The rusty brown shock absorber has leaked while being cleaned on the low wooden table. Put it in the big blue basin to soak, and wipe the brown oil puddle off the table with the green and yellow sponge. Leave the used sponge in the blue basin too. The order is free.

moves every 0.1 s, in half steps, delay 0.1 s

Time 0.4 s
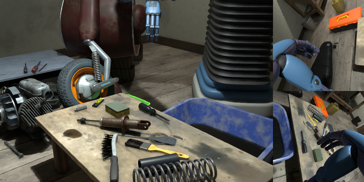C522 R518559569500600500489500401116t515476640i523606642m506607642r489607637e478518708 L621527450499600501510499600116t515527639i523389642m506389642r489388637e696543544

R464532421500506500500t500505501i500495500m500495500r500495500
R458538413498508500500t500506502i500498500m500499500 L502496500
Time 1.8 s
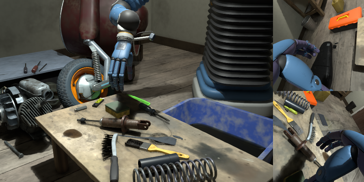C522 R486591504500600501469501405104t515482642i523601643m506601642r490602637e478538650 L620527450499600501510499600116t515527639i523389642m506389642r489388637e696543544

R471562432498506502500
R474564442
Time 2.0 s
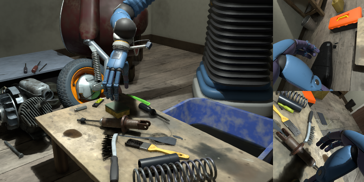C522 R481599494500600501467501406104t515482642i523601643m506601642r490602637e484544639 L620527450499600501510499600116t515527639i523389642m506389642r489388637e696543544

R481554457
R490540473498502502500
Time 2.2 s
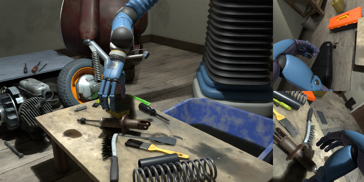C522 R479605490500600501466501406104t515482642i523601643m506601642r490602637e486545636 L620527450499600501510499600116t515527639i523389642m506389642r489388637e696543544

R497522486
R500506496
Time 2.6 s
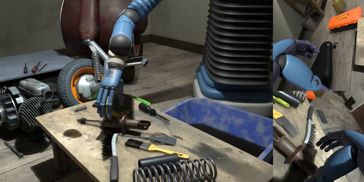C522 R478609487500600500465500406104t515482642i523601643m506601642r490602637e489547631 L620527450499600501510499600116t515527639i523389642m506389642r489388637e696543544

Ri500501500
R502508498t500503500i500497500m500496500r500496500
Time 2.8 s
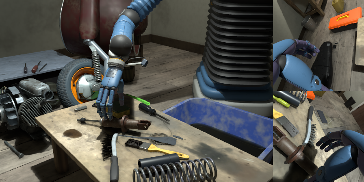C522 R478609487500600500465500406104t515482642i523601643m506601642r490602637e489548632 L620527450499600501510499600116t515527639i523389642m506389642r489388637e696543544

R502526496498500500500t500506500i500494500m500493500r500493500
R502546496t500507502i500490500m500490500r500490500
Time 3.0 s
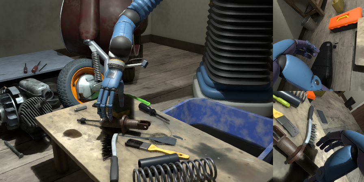C522 R479611487500600500465500406101t515484642i523599643m506599642r490600637e489548631 L620527450499600501510499600116t515527639i523389642m506389642r489388637e696543544

R502558498t500510500i500490500m500489500r500489500
R502550498i500489500m500489500r500489500
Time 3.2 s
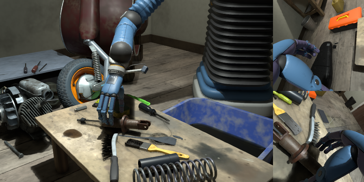C522 R479619486500600499465499406086t515490643i523591643m506591642r490591637e492551630 L620527450499600501510499600116t515527639i523389642m506389642r489388637e696543544

R502534500i500489500m500489500r500489500
R500514502t499504500i500489500m500490500r500490500
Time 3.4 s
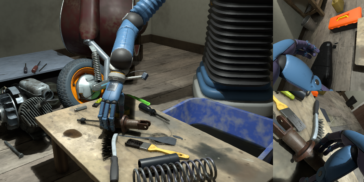C522 R479623486500600499465499406076t515494642i523586643m506585642r490586637e494552630 L620527450499600501510499600116t515527639i523389642m506389642r489388637e696543544

Rt500507499i500490500m500489500r500490500
Rt500509500i500490500m500489500r500489500
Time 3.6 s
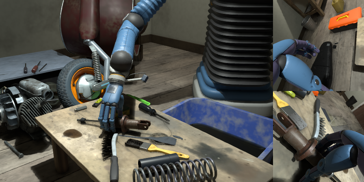C522 R479624486500600499465499406069t515494643i523578643m506578642r490579637e494552630 L620527450499600501510499600116t515527639i523389642m506389642r489388637e696543544

Rt500507501i500489500m500489500r500489500
Rt500508501i500489500m500490500r500489500
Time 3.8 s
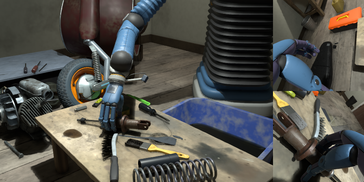C522 R479624486500600499465499406057t515500643i523572643m506571642r490572637e494552630 L620527450499600501510499600116t515527639i523389642m506389642r489388637e696543544

Rt500509501i500489500m500490500r500490500
Rt500510501i500494500m500495500r500501500
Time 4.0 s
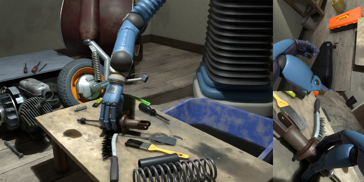C522 R479624486500600499465499406045t515505644i523565643m506565642r490567638e494552630 L620527450499600501510499600116t515527639i523389642m506389642r489388637e696543544

Rt500511500i500495499m500502499
Rt500507501i499495498m500497498r500497499
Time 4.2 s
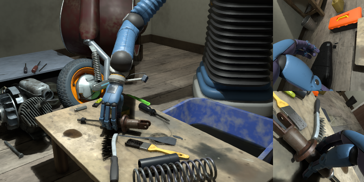C522 R479624486500600499465499406038t515509644i523562643m506563643r490567638e494552630 L620527450499600501510499600116t515527639i523389642m506389642r489388637e696543544

Rt501519502i498485494m500490496r500496499
R500496500t502534500i497477490m500484494r500494498
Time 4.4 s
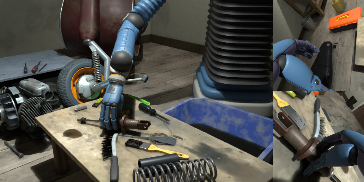C522 R479624486500600499465499406036t515512644i523562643m506564642r490567638e494552630 L620527450499600501510499600116t515527639i523389642m506389642r489388637e696543544

Rt502537498i497477489r500494498
R500490500t502537497i496475489m499483494
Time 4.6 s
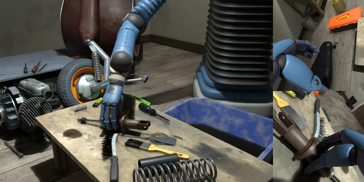C522 R479624486500600499466499406030t515517646i524561642m506563642r489566638e494552630 L620527450499600501510499600116t515527639i523389642m506389642r489388637e696543544

R500482500i496474489m499483493r500493498
R500462500
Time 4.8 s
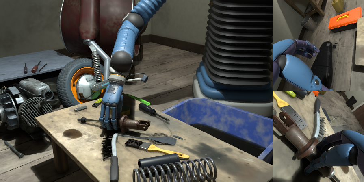C522 R479624486500600499466499406029t515519646i523562643m506563643r489566638e494552630 L620527450499600501510499600116t515527639i523389642m506389642r489388637e696543544

R498440500t501533497i496472487
R498428498
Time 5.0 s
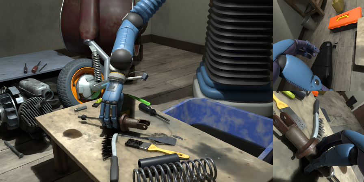C522 R479619486500600499465499406028t516520646i524562644m506563644r489566638e493551630 L620527450499600501510499600116t515527639i523389642m506389642r489388637e696543544

R500424500
R502436500
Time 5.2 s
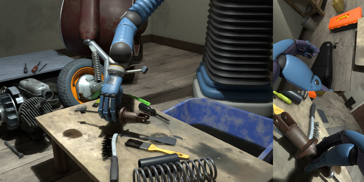C522 R478614486500600499465499406027t516520646i523562644m506563643r489566638e492550631 L620526450499600501510499600116t515527639i523389642m506389642r489388637e696543544

R500454500e488486495
R500474500e494492494
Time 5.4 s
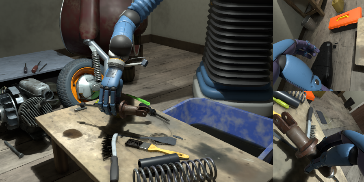C522 R478608486500600499465499406027t516521646i523562644m506563644r489566638e490548631 L620527450499600501510499600116t515527639i523389642m506389642r489388637e696543544

R502482500e498498494
Rt499532497e502502494
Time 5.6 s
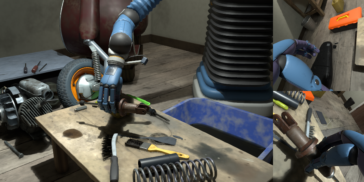C522 R478607486500600499465499406027t516521646i523562644m506563644r489566638e489547631 L620527450499600501510499600116t515527639i523389642m506389642r489388637e696543544

hold
hold
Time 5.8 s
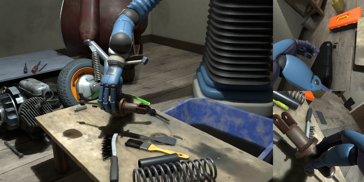C522 R479607486500600499465499406026t516522647i523562644m506563643r489566638e488547631 L620527450499600501510499600116t515527639i523389642m506389642r489388637e696543544

R500492502
R500492502
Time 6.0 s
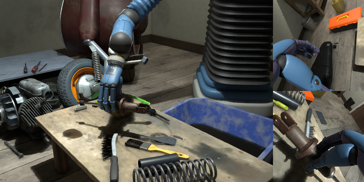C522 R479606486500600499465499406025t515523647i523562643m506562643r489566638e488547631 L620527450499600501510499600116t515527639i523389642m506389642r489388637e696543544

R500488502
hold
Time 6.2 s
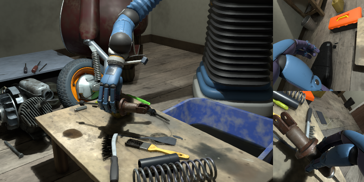C522 R478606486500600499465499406024t515523647i523562643m506562643r489566638e488547631 L620527450499600501510499600116t515527639i523389642m506389642r489388637e696543544

hold
R502492502
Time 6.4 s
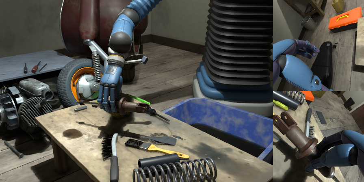C522 R478606486500600499465499406024t515523647i523562643m506562643r489566638e488547631 L620527450499600501510499600116t515527639i523389642m506389642r489388637e696543544

hold
R504490502
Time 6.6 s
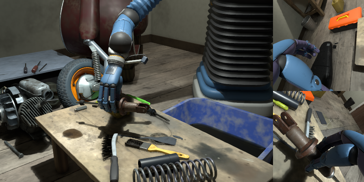C522 R478606486500600499465499406024t515523647i523562643m506562643r489566638e488547631 L620527450499600501510499600116t515527639i523389642m506389642r489388637e696543544

R512484505
R525476510
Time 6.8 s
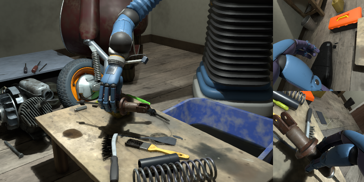C522 R479606486500600499465499406024t515523647i523562643m506562643r489566638e488547631 L620527450499600501510499600116t515527639i523389642m506389642r489388637e696543544

R547462517
R568452525
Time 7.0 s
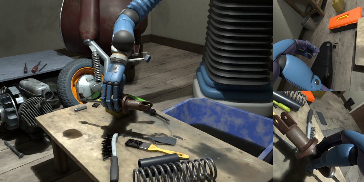C522 R484603488500600499465499406024t515523647i523562643m506562643r489566638e488547633 L620527450499600501510499600116t515527639i523389642m506389642r489388637e696543544

R586452532
R596460537t499530496i496473488r501494499
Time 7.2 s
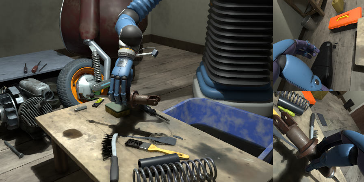C522 R490600490499600499465499406024t515523647i523562643m506562643r489566638e488548635 L620527450499600501510499600116t515527639i523389642m506389642r489388637e696543544

R602470537
R606480538
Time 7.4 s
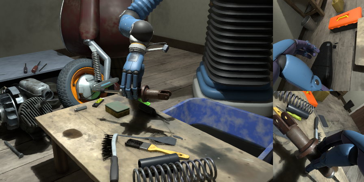C522 R503596495499600499465499406024t514523647i521562644m506563644r489566639e490551639 L620527450499600501510499600116t515527639i523389642m506389642r489388637e696543544

R608488538e527528514
R608494538e529528512
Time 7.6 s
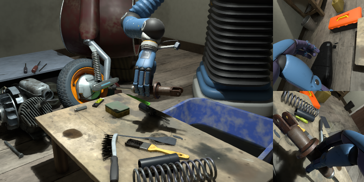C522 R512596498500600499465499406025t514523647i521562644m506562644r490566639e492552640 L620527450499600501510499600116t515527639i523389642m506389642r489388637e696543544

R606498538e533532510
R603502539e537536511
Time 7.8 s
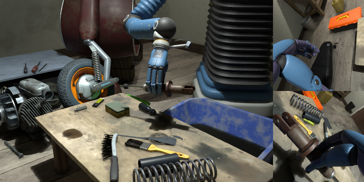C522 R526596503499600499465499406025t514523647i521562644m506562644r490566639e496557642 L620527450499600501510499600116t515527639i523389642m506389642r489388637e696543544

R604508537e541536509
R600514535e545536509
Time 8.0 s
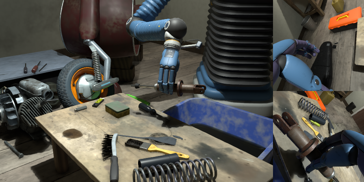C522 R534597507500600499465499406025t514523647i521562644m506562644r490566639e498559643 L620527450499600501510499600116t515527639i523389642m506389642r489388637e696543544

R598524535e549536512
R592534535e549538512
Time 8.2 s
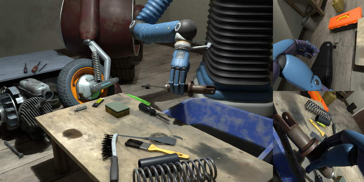C522 R544600510499600499465499406025t514523647i521562644m506562644r490566639e503562644 L620526450499600501510499600116t515527639i523389642m506389642r489388637e696543544

R590542530e551538514
R586552528e555536514
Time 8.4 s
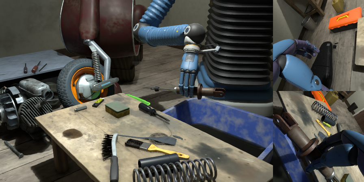C522 R554604514500600499465499406025t514523647i521562644m506562644r490566639e508566646 L620527450499600501510499600116t515527639i523389642m506389642r489388637e696543544

R580558526e555534514
R573568523e553530516
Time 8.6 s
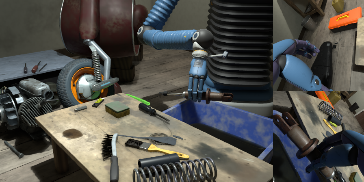C522 R563611516500600499465499406025t514523647i521562644m506562644r490566639e514570648 L620527450499600501510499600116t515527639i523389642m506389642r489388637e696543544

R561578522e549528518
R549580518e543524517
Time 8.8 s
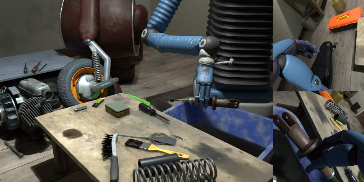C522 R570620519500600500465499406025t514523647i521562644m506562644r490566639e520574649 L620527450499600501510499600116t515527639i523389642m506389642r489388637e696543544

R537586517e539520517
R529590516e535516515
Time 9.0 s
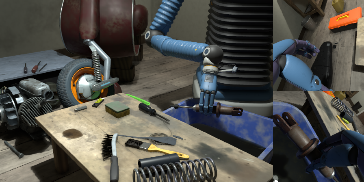C522 R575629521500600500465499406024t514523647i521562644m506562644r490566639e524576651 L620527450499600501510499600116t515527639i523389642m506389642r489388637e696543544

R521592512e533514510
R515596509e534514506
